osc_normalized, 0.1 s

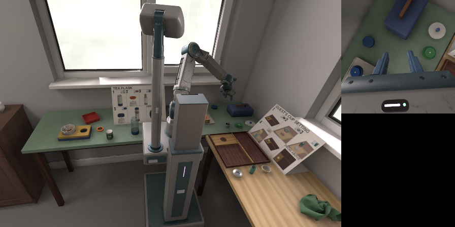R 377 -484 220, 32 -44 -84, -81 -58 0, 42. Base. Camera -834 230 917, 81 -16 -56, -15 -99 7

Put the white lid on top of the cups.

[-0.053, -0.130, -0.064, -0.001, 0.006, -0.058, 0.24, 0.000, 0.000, 0.000]
